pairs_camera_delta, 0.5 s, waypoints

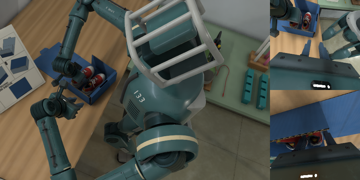R -263 -62 1213, 15 18 97, -81 -55 22, 55. L -232 51 1007, 31 -6 95, 80 55 -23, 28. Base. Camera 1838, 13 -54 -83

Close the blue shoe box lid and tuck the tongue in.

R: position x=+3 y=-34 z=-67 rotation rx=-6.7 ry=-4.2 rz=+1.3 | L: position x=+0 y=+0 z=+0 | base forward=+0 left=+0 turn_left=+0.0
